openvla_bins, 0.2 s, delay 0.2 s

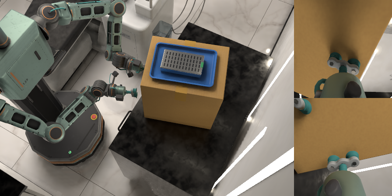R -51 -24 1546, 99 12 -10, -4 -41 -91, 40. L 23 -140 1662, 92 35 -20, 40 -84 36, 0. Camera 1587, -4 -42 -91

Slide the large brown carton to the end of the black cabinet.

141 130 127 128 127 127 0 130 126 128 127 123 117 255
